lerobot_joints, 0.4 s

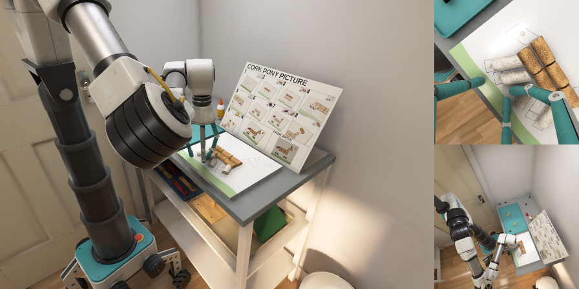R joints -17 56 -23 136 38 -90 122, 282 -309 36, -1 0 -100, 28 -96 0, 33, tips 0 -47 200, 10 6 200, -9 5 200. Torso joints 545. Base. Camera -180 -805 532, 61 57 -55, 68 -73 0
{"j1.pos": -16.6, "j2.pos": 55.9, "j3.pos": -23.3, "j4.pos": 135.9, "j5.pos": 38.1, "j6.pos": -89.5, "j7.pos": 122.1, "grip.pos": 19, "thumb_x.pos": 0.0, "thumb_y.pos": -47.1, "thumb_z.pos": 199.8, "index_x.pos": 9.8, "index_y.pos": 5.7, "index_z.pos": 199.7, "middle_x.pos": -9.5, "middle_y.pos": 5.4, "middle_z.pos": 199.7, "t1.pos": 545.3, "forward.pos": 0.0, "left.pos": 0.0, "turn_left.pos": 0.0}

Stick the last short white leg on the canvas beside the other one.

{"j1.pos": -18.2, "j2.pos": 57.2, "j3.pos": -21.2, "j4.pos": 133.8, "j5.pos": 38.9, "j6.pos": -86.5, "j7.pos": 120.1, "grip.pos": 19, "thumb_x.pos": 0.0, "thumb_y.pos": -47.0, "thumb_z.pos": 199.8, "index_x.pos": 9.5, "index_y.pos": 5.6, "index_z.pos": 199.6, "middle_x.pos": -9.8, "middle_y.pos": 5.6, "middle_z.pos": 199.8, "t1.pos": 545.4, "forward.pos": -0.1, "left.pos": 0.0, "turn_left.pos": 0.0}
